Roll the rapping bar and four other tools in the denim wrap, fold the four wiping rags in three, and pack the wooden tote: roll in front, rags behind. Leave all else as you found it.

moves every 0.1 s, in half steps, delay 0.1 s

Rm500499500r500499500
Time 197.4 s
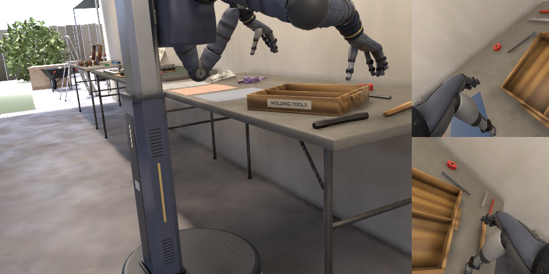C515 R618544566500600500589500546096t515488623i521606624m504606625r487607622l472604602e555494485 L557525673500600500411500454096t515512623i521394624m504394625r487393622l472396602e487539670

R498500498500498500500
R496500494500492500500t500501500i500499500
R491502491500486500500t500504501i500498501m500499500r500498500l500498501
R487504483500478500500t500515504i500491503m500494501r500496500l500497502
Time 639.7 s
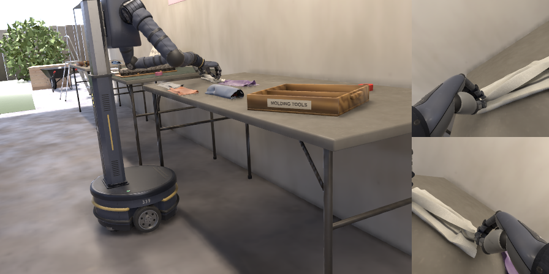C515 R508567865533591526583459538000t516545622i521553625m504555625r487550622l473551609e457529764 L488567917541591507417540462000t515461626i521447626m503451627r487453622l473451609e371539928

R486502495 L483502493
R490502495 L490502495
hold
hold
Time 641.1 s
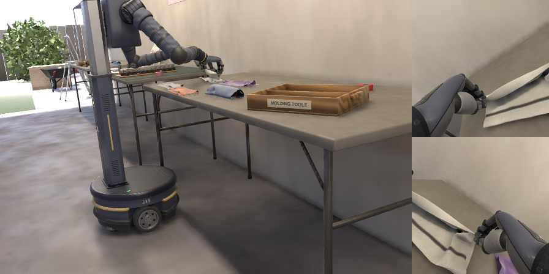C515 R514559868531592525584462538000t516545622i521553624m504555625r487550622l473551609e462526766 L492558919539592507416539462000t515461626i521447626m503451627r487453622l473451609e377537931

R527440512e531472512 L521432509500500498500
R523434508500500498500e529472510 L519430507502500498500
R517428509 L517428507502500498500
R515424509502500498500 L517426509502500498500e533474518
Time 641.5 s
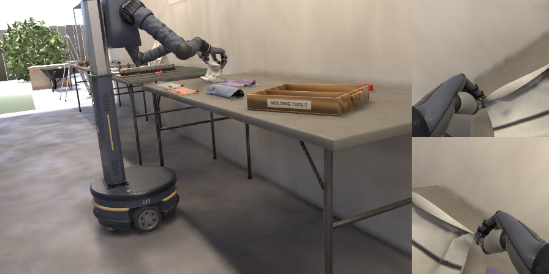C515 R520547870530592525584462538000t516545622i521553624m504555625r487550622l473551609e469520769 L497544921539592507416539462000t515461626i521447626m503451627r487453622l473451609e384533934

R517426509502500498500 L519430509502500498500e535474517
R519428509502500496500 L521432509502500496500e535476511
R523432510502500496500 L525436510502500494500e535478508
R527434512504500494500 L527436512502500494500
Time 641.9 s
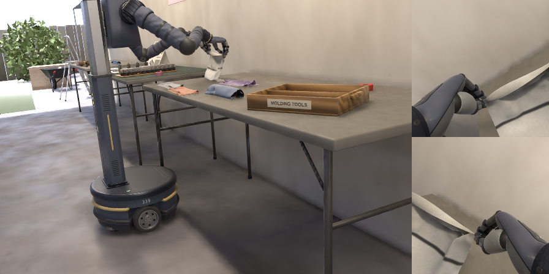C515 R523531872532591526583460538000t516545622i521553624m504555625r487550622l473551609e474515772 L501529923541591508417541462000t515461626i521447626m503451627r487453622l473451609e391528937

R529438512504500494500 L527438512504500494500
R529440512504500494500 L527438512504500494500
R531440512504500494500 L529442512504500494500
R531440512504500494500e519470517 L531442514503500492500
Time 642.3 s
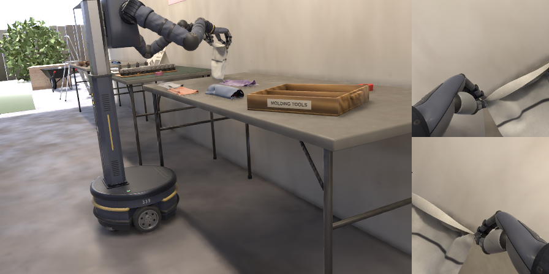C515 R530518875536589528581455537000t516545622i521553624m504555625r487550622l473551609e478510776 L507516926545589510419545463000t515461626i521446626m503451627r487453622l473451609e399522938

R529440514503500492500e519468519 L531446514503500492500
R529444514501500492500 L527450512504500494500
R523462512502500494500 L519470509502500496500
R517482507 L510492505
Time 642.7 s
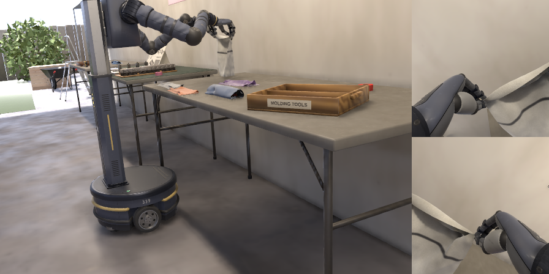C515 R536505878541586530579451536000t516545622i521553625m504555625r487550622l473551609e482504780 L514504929550586512421550465000t515461626i521446626m503451627r487453622l473451609e406517939

R506506502 L500514502
R496520498500500500500 L492526497500500502500
R483528493500500502500 L479530491498500502500
R475528488498500504500 L471526486498500502500
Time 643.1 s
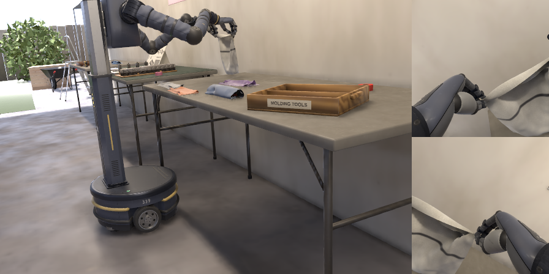C515 R538505879541586530578450536000t516545622i521553624m504555625r487550622l473551609e482504781 L515506929550586512421550465000t515460626i521446626m503451627r487453622l473451609e405517938

R469524484498500504500 L465524485498500504500
R465522483498500504500 L465524483498500504500
R463524483498500504500 L465528483498500506500e474514506
R463530483496500506500 L463530483498500506500
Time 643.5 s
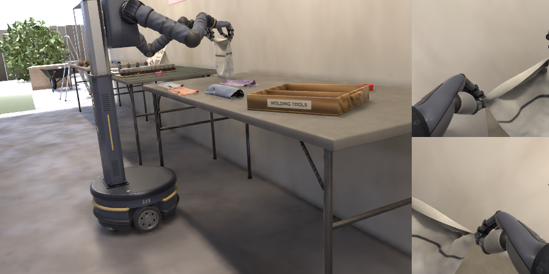C515 R532510876539587529580452536000t516545622i521553624m504555625r487550622l473551609e480507777 L508511926548587510420548464000t515460626i521446626m503451627r487453622l473451609e400522938

R463534485496500506500 L461534483496500506500
R461536485496500506500e489512481 L461538483496500506500
R461540485496500506500e488512479 L461540483496500506500
R463540483496500506500 L461540483496500506500
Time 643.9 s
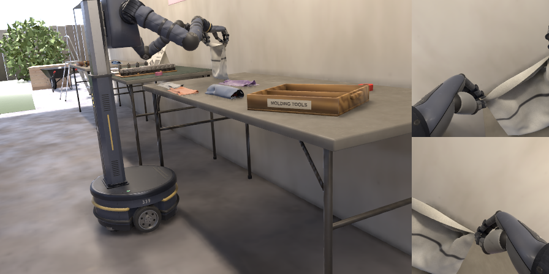C515 R523517872535589527582456538000t516545622i521554625m504555625r487550622l473551609e477510773 L500518922544589509418544463000t515460626i521446626m503451627r487453622l473451609e394525938

R461542483497500508500 L461540483497500508500
R461542481497500508500 L463538485499500508500
R461542481496500506500 L463538485498500506500
R463542483496500506500 L465538483496500506500
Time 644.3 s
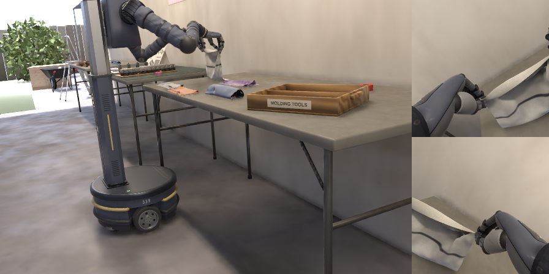C515 R515526868531592525584461538000t516545622i521554625m504555625r487550622l473551609e474514768 L491527918539592507416539462000t515460626i521446626m503451627r487453622l473451609e387529938

R463540483498500506500 L465540483496500506500
R463538483498500504500 L465542485
R463538483498500502500 L465542483500500502500
R463540483498500502500e480510477 L465540483500500502500e460510499
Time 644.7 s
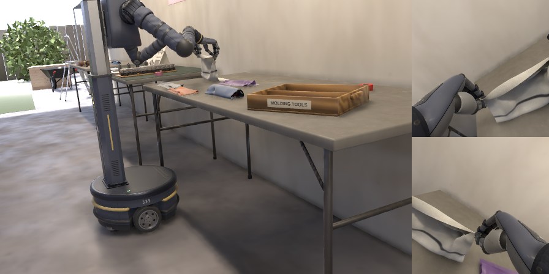C515 R507535865527593524585465539000t516545622i521554625m504555625r487550622l473551609e469518764 L483536915536593505415535461000t515460626i521446626m503451627r487453622l473451609e379533936

R463542483 L463540483
R465542483 L463542483
R463542483 L463542483
R463540483 L461540483
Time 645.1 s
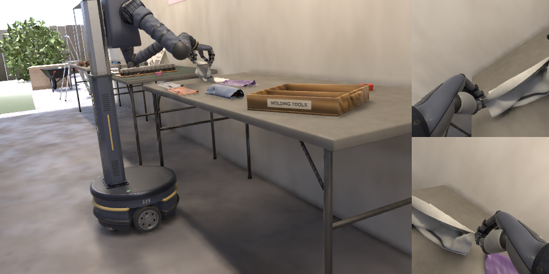C515 R499544861526594523585466539000t516545622i521554625m504555625r487550622l473551609e464521759 L476545911536593505415535461000t515460626i521446626m503451627r487453622l473451609e370535935

R463542485 L463540485
R461542485 L463540485
R461540485 L465540485
R461538483e476508480 L465540485
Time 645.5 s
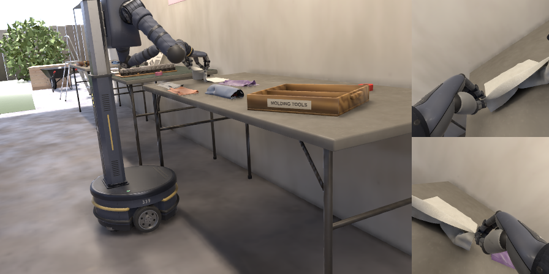C515 R491553857526594523585466539000t516545622i521554625m504555625r487550622l473551609e458524755 L468553908536593505415535461000t515460626i521446626m503451627r487453622l473451609e360537933

R465538483e478506480 L467538484
R471536484502500498500e477508482 L469534484500500498500
R473532486e477508486 L473532486
R475528488502500498500 L475528490502500498500
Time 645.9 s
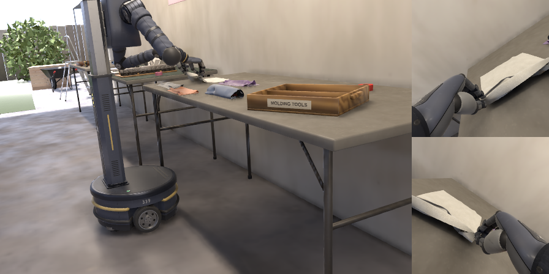C515 R483561854527593524585465539000t516545622i521554625m504555625r487550622l473551609e453526751 L461561904536593505415535461000t515460626i521446626m503451627r487453622l473451609e351538930

R477528490 L475526492502500498500
R479526489500500498500 L477526492502500498500
R483518491500500496500 L485520493
R490512495 L492512495500500498500
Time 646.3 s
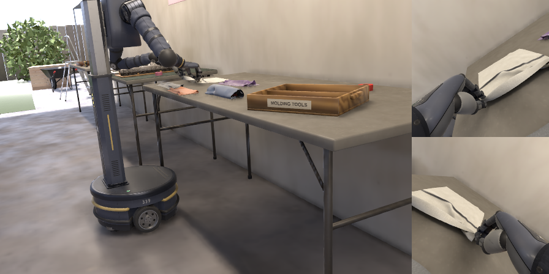C515 R478567852528593524585464539000t516545622i521554625m504555625r487550622l473551609e448528749 L455567902538592506415537462000t515460626i521446626m503451627r487453622l473451609e345538928

R496506498 L496504496
hold
hold
hold
hold
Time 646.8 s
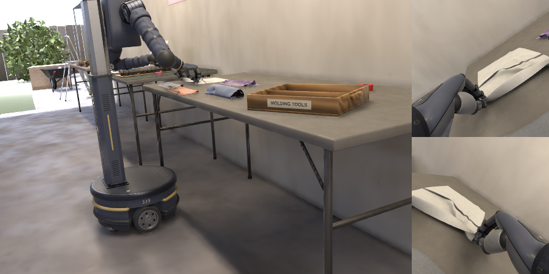C515 R477568851529592524584463539000t516545622i521553624m504555625r487550622l473551609e447528748 L454568901538592506416538462000t515460626i521446626m503451627r487453622l473451609e343538927

hold
hold
L500500502
Le503496508
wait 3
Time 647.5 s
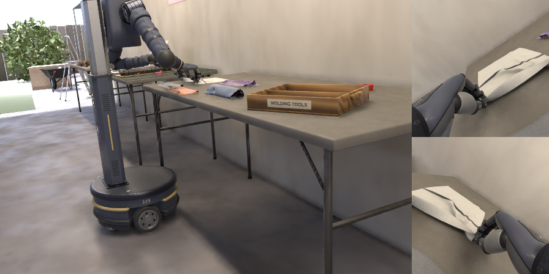C515 R477568851529592525584463539000t516545622i521553624m504555625r487550622l473551609e447528748 L454568902538592506416538462000t515460626i521446626m503451627r487453622l473451609e343537928

Rt500507497i499494498 Lt502480493i499512496m501506497r500499500l500499500
Rt499500500i500499499m500500499r500505500l499505500 L498498500t501487495i499508497m501502497r500497500l499497500
R500500498t499491502i500505500m500505499r500507500l500507500 L498498500502500500500t501502499i500494500m501491499r500491500l499490501
R500500498500502500500t499489503i500506501m500505500r500507500l499509500 L496498502t500498499i500499499m501496499r500494500l500496500
R500498496t500483502i500513501m500511500r500510500l500512500 L496498500502498502500t500506499i500489499m501489500r500492500l500492500
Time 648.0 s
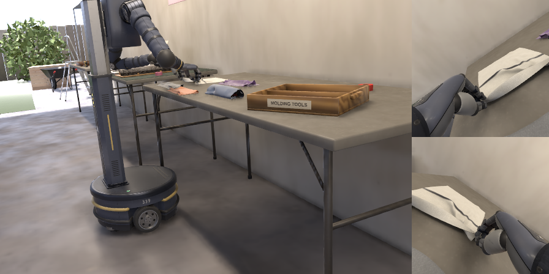C515 R477568851529592524584463539001t515541623i521556624m504558625r487555622l472557609e447528748 L454568902538592507416538462001t515462625i521447626m504446625r487448622l472445610e343537928

R498494496498500498500t500492501i500509501m500506500l500507500 L496494498t500502499i500493499m500498500r500497500l500497499
R494488494498500500500t500489500i500515500m501512499r501508499l500511500 L494488496500500502500t500510499i500487497m500491500r500493499l500490500
R490482495498500502500t500497500i500504500m500503500r500506500l500504500 L490480497498500504500t500502500i500497500m500499500r500496500l500496500
R494472498496502506500t500491500i500506500m500507500r500510500l500509500 L494470498497500508500t500509500i500492500m500491500r500492500l499489500
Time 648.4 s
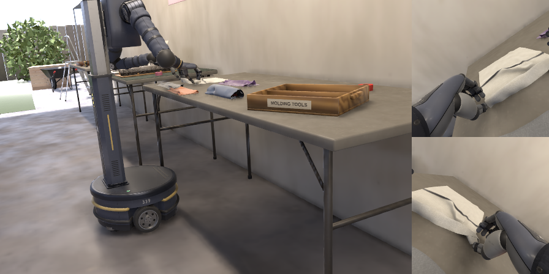C515 R476566850530593523585463539027t515527624i521570625m504569625r488565621l472569609e447528748 L453566902537593508415537461015t515468624i521437624m504439625r487441621l472438609e343538928

R502462504495500510500t500496500i500501500m500502500r500507500l500505500 L502460502495500510500t500504500i500497501m500495500r500493500l500494500
R515456509493500515500t500492500i500506500m500506500r500508500l500508500e537486517 L517456507493500515500t500512500i500489500m500488500r500491500l500490500
R529454512491500517500t500496500i500503500m500503500r500504500l500503500 L531452514493500517500t500503500i500498500m500497500r500495500l501498500
R543454519491500519500t500493500i500506500m500506500r500506500l500506500 L546454521493500519500t500509500i500492500m500491500r500489500l501491500
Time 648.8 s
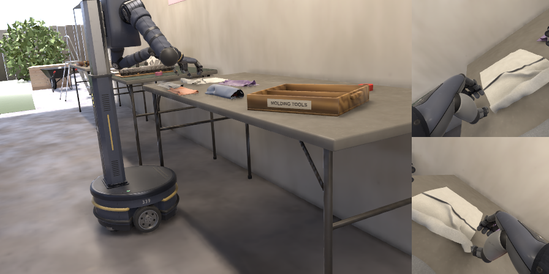C515 R477558850522596519587472540039t515520624i521574625m504574625r488574621l472577609e451526749 L454558902529596504413528460032t515476624i521429625m504429625r487432621l472428610e348537930

R556458526491500519500t500497500i500503500m500503500r500503500l500503500 L556460526491500519500t500503500i500498500m500498500r500495500l500496500
R562462528493500517500t500494500i500506500m500506500r500506500l501506500 L562464530491500517500t500510500i500490500m500490500r500489500l500491500
R560464526493500515500t500497500i500503500m500503500r500503500 L560466528493500515500t500503500i500498500m500498500r500498500l500498499e585486516
R546472521495500512500t500496500i500504500m500504500r500504500l500504500 L544474521495500512500t500507500i500493500m500493500r500493500l500493499
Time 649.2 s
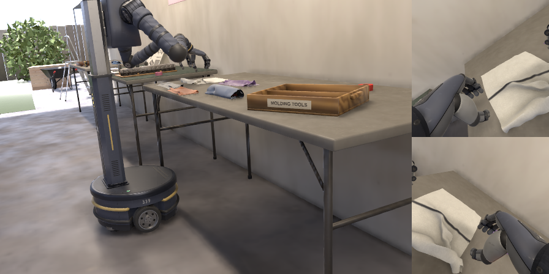C515 R489550855509599514590486541050t515514624i521580625m504580625r488580621l472582610e461523758 L465550908516599498410514459046t515484624i521422626m504422626r487422622l472420610e366537933

R529484514497500508500i500502500 L527484512497500508500
R513492507 L512492505l500496500
hold
hold
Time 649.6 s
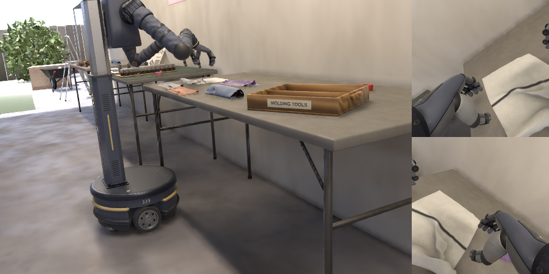C515 R494547858504599511591491541055t515512624i521582625m504582625r488583621l472585610e466521763 L471547910511599496409508459056t514488624i521418626m504418626r487417622l472415609e377535934

hold
R506508504500502500500 L510508501500502500500
R513518511498504502500 L522516502500504502500
R526534520496508504500 L540528505500506504500
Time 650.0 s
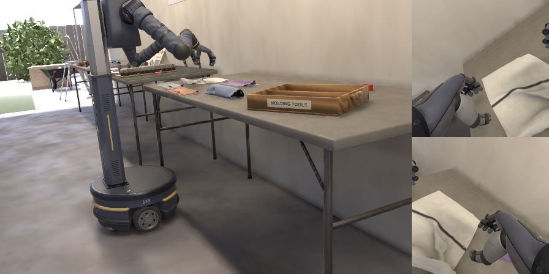C515 R495548858504599511591491540056t515512624i521582625m504582625r488583621l472585610e466521763 L472548910511599496409508460056t514488624i521418626m504417626r487417622l472415609e377535934

R536546529494510504500e507508540 L557540510500508506500
R538554531494510504500 L563550509501510508500
R536554527494508504500 L561554510502508506500
R525552516496506502500 L547554509500506504500
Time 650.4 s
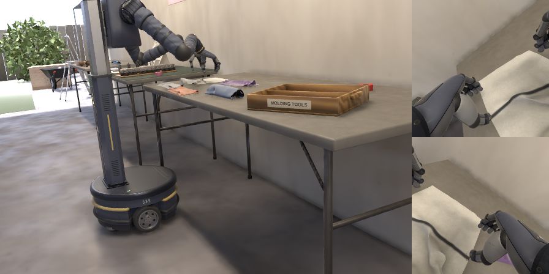C515 R502558864501600507594497535056t515512624i521582625m504582625r488583621l472585610e467523771 L483557912505600496406503465056t514489624i521418626m504417626r487417622l472415609e384534933

R517550507498504502500 L529554508500504504500
R508544503 L514548505
R504534502 L508540503
R500524500 L502528502
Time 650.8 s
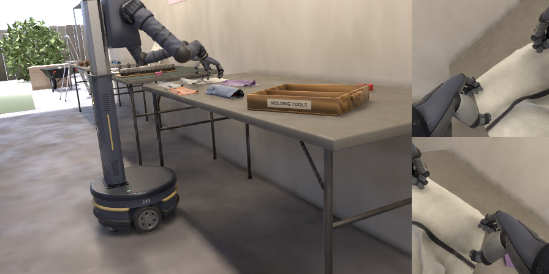C515 R505568866499600505595499532056t515512624i521582625m504582625r488583621l472585610e466525776 L489568913503600496405501467056t514489624i521418626m504417626r487417622l472415609e388534930

R498514498 L500516500
R500506498 L500506498
L500502498
hold
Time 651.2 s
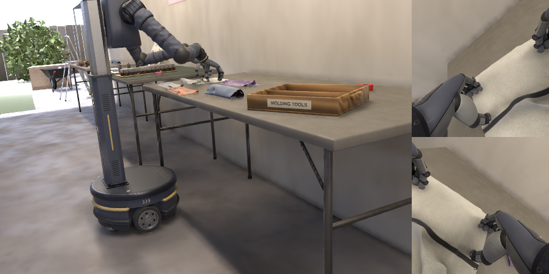C515 R505571866500600506595499532056t515512624i521582625m504582625r488583621l472585610e464526775 L489571913503600496405502467056t514489624i521418626m504417626r487417622l472415609e387535929

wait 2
R500502500 L498502500
R500506500 L500506500
R498508502 L500508500
R498506502 L500508498
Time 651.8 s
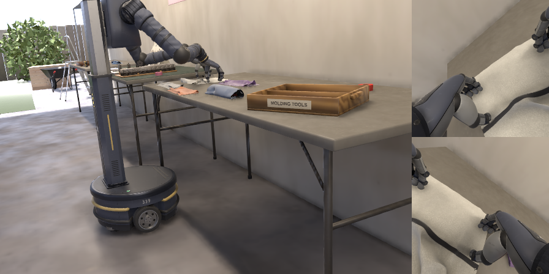C515 R505571866500600505595499532056t515512624i521582625m504582625r488583621l472585610e464526775 L489572913503600496406502467056t514489624i521418626m504417626r487417622l472415609e387535929

R500508500 L500510500t501500500
R500510500
hold
Rm500500501
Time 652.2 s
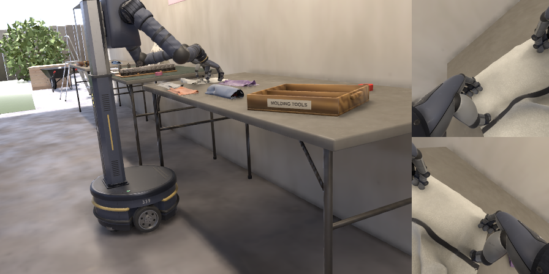C515 R505572866500600506595498532056t515512624i521582625m504582625r488583621l472585610e464526776 L489572913503600496405502467056t514489624i521418626m504417625r487417622l472415609e387535929

R500508500 Lt502500500
Rt501502501i500497500m500497501r500497500l500497500 Lt501497500i500503500m500503500r500503500l500502500
Rt501507500m500499500r500494500l500494500 Lt501493500m500502500r500506500l500506500
Rt501514499i500494500m500497500r500495500 L500508500t502486499i500506499m500504499
Rt502520497i500492499m500496499r500496500l500496500 Lt502480498i500509499m500505499r500505500l500504500
Rt501517497i500491499m500494499r500497500l500497500 Lt501483497i500509499m500506499r500504500l500503500
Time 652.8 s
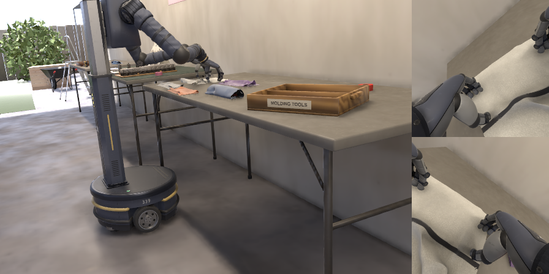C515 R505572866500600506595498532049t515516624i521579625m504581625r488578621l472580610e464527776 L489572913503600496405502467049t515485624i521421625m504420625r487422622l472421609e388535929

Rt501513498i500492499m500493500r500495500l500495500 L500508500t501487498i500508500m500506500r500505500l500505500
R498508500500500500500t500508499i500493499m500493500r500494500l500494500 L498508500t500492498i500507499m500507500r500506500l500507500
Rt500506499i500494499m500494500r500494500l500494500 L498508500500500500500t500494499i500506499m500506500r500506500l500506500
Rt500505499i500495499m500494500r500494500l501494500 L498508500500500500500t500495499i500506499m500506500r500506500l500505500
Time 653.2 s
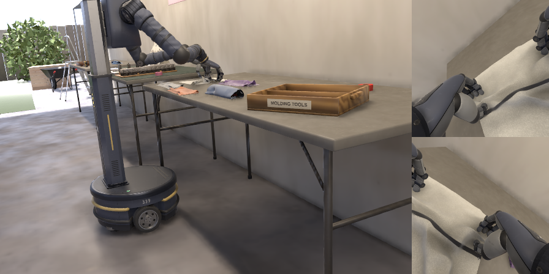C515 R506572866501600506595497532021t516535622i521568624m504573624r488573622l472574610e464527776 L490572913504600496406502467022t516466621i521432624m504427624r487428622l472426609e387535929

R498508500t500505499i500495500m500495500r500495500l501495500 Lt500496499m500505500r500505500l500504500
Rm500496500r500496500l500496500 L498508500t500496500i500504500m500504501r500504500l500504500
R498508498500500500500t500504499i500496500m500496501r500496500l500497500 L498510500t500496500m500503501r500503500l500504500
R498510498i500497499l500497500 L498510500500500500500t500496500i500503500m500503501r500503500l500503500
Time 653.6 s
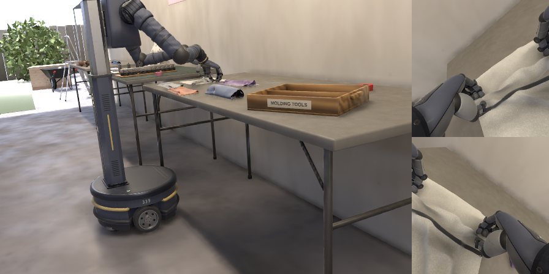C515 R505572866501600506595497532009t516540621i521562624m504567623r488566622l473568610e464527776 L490572913505600496406503467010t516461620i521438624m504434623r487434622l472432609e387535929

Rt500503499i500497499m500497500r500497500l500497500 Lt500496499i500504499m500503500r500504500l500504500
Rt500503500i500497500m500498501r500497500l500497500 Lt500496499i500504499m500503500
Rm500498501 Lt500495499i500504499m500503500r500503500l500503500
Rt500503500l500498500 Lm500503500
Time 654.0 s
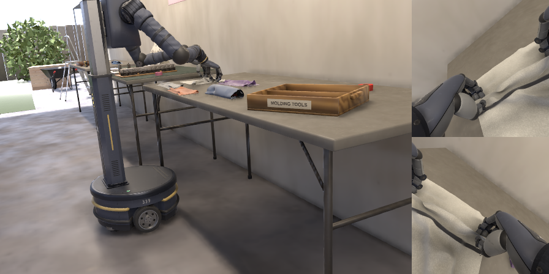C515 R505572866502600506595496532003t517543620i521559623m504563623r488562621l472564610e464527775 L490572913506600496406504467006t516459621i521440624m504436623r487439622l472437609e387535928

Rt500504498i499496499m500498500r500498500l500498500 Li500504499m500504500r500502500l500502500
Rt500505498m500498500r500497500l500497500 Lt500495498i499505499
Rm500498500 Lt500494498m500504500
R498510498500500500500i500496499 L498510502500500502500m500504500r500501500l500501500
Li500505499r500501500l500501500
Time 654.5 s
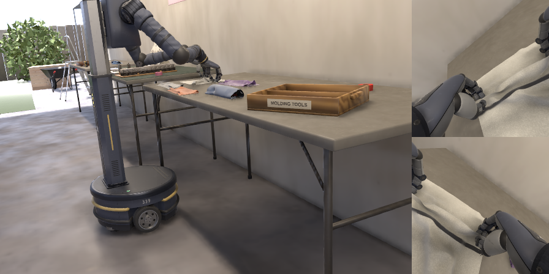C515 R505572866502600506595496532001t516543621i520558624m504560623r488558622l472560610e464527775 L490572913506600496406504467005t516459621i521441624m504438624r487441622l472439609e387535928

Rm500499501 Lt500493498m500504500r500502500
R498510500498500502500 L498510500t500493498i500505499m500503500l500502500
Ri500495499m500498501 Li500505499
R498512498t500506499r500499500l500499500 Lt500493497i500506498m500503499r500501500
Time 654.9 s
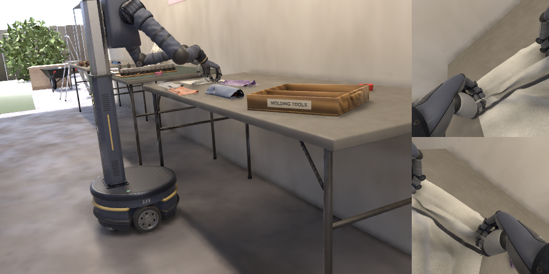C515 R505572866503600507594495532001t516543621i521558624m504560623r488558621l472560610e463527775 L490572913506600497406504468002t517458622i521442624m504440624r487443622l472440609e387535929

Rt500506498 Lt500492497m500504499r500501500l500501500
R498512498t500507498i500495498m500498500 Li500506498
Ri500494498r500499500l500499500 Lr500501500
hold
R498508496r500499500 L498506502
R500502496l500499500 L498502502498500500500l500501500
R500494494500500502500 L498494504
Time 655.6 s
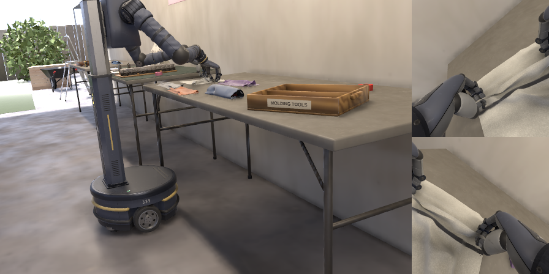C515 R505572866503600506594495533000t517544621i521559624m504559624r488556621l472558610e464527775 L489572913505600497405504468001t517458622i521442624m504441624r487445622l472442609e386535929

R499484492t500507497i499493498 L496482504500500498500
R499470492502500500500r500499500 L496468504500500496500i499507498r500501500
R498456494504500498500m500498500 L494458502500500496500
R496448496504500496500 L494448500500500496500
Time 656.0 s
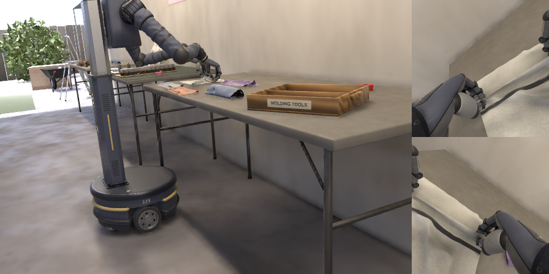C515 R505569865502600507594496533000t516544621i521558624m504558624r488556621l472558610e464526774 L489569914507600496406505468001t517458622i521442624m504442624r487445622l472443609e385535930

R494442498502500494500i500493498l500499500 L494440498502500494500t500491497i500507498
R494436496502500494500t501508497m500498499 L494436498502500494500l500501500
R494434494502500494500i500492498r500499500e518482495 L492434497502500494500m500503500
R492436497502500494500e518482497 L490434497504500494500m500504499r500501500
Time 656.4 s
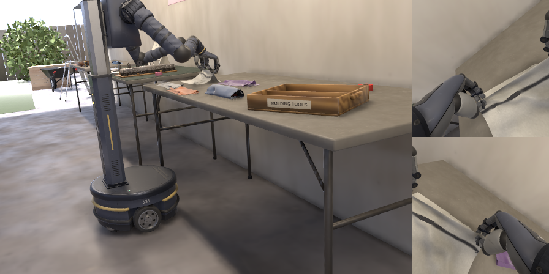C515 R504556864506599509594491532000t516544621i521558625m504557624r488555621l472557610e466524772 L488556914511599496406509468001t516458622i521442625m504442624r487445622l472443609e385534932

R490438499502500494500e514484501 L488438499503500492500t500490496i500508497
R488440497504500494500l500499500 L488440497501500492500l500501500
R488442495503500492500 L488444495502500494500
R488444495501500492500 L487444493504500494500
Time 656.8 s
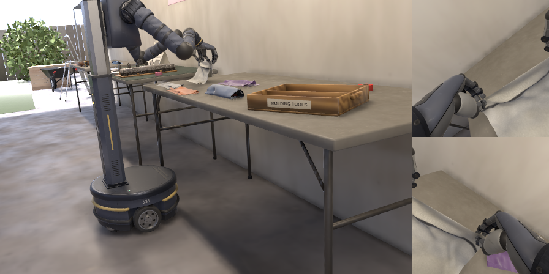C515 R502543864511599511594486532000t516544621i521558625m504557624r488554621l472556610e469521772 L485543913517599498407515468000t517458622i521442625m504443624r487446622l472444609e386532934

R488446495501500492500 L488446495503500492500
R488448497502500494500 L488448497501500492500
R488452499502500494500i499492497 L488452499502500494500
R490464501502500494500 L490464499502500496500
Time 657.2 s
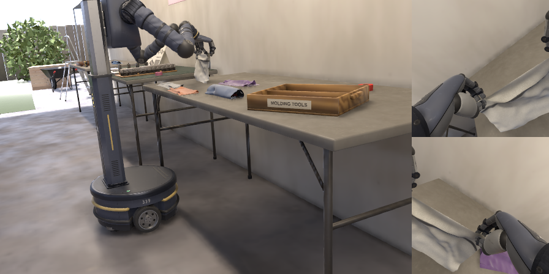C515 R500531863517598513593480532000t516544621i521558625m504557624r488554621l472556610e471519773 L483531912522597500408521468000t517458622i521442625m504443624r487446622l472445609e387530936

R494478498 L494478498502500498500
R498488500 L498490498
R500496500
L500500500
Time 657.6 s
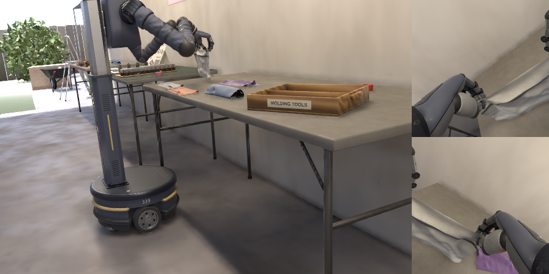C515 R499525862520597514592477532000t516544621i521558625m504557624r488554621l472556610e472518774 L482526912525597501408524468000t517458622i521442625m504443624r487446622l472445609e388529936

hold
hold
hold
hold
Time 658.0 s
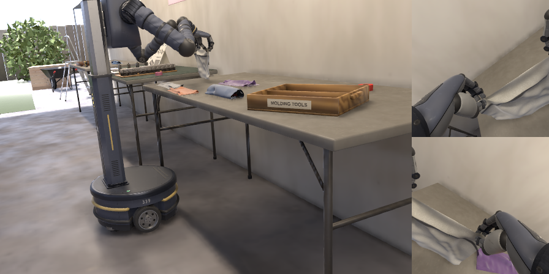C515 R499525863519597513592477532000t516544621i521558625m504557624r488554621l472556610e472518774 L482526912524597501408524468000t517458622i521442625m504443624r487446622l472445609e389529936

hold
hold
hold
hold
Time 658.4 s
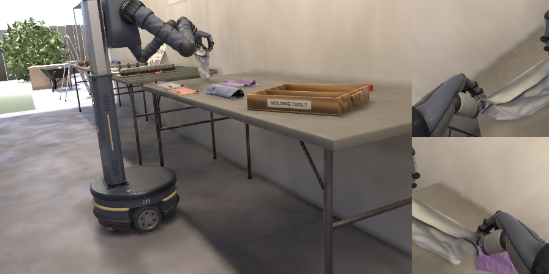C515 R499526863519597513592477532000t516544621i521558625m504557624r488554621l472556610e472518774 L482526912524597501408524468000t517458622i521442625m504443624r487446622l472445609e389529936

hold
hold
hold
hold
